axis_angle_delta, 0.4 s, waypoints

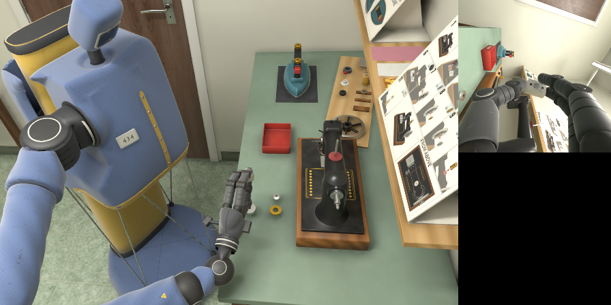R 522 54 953, -35 90 26, 1 -28 96, 25, tips 0 -25 177, 15 15 175, -15 30 178. Base. Camera 1021 -507 1801, -50 51 -70, 77 63 -9

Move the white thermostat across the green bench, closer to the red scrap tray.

position: -2.7 5.2 -1.9; rotation: -0.59 0.78 0.20 33.9; gripper: 1.0; thumb: 0.0 1.1 -0.3; index: 0.0 0.0 0.0; middle: 0.0 -1.8 -0.5
base: 0.0 0.0 0.0
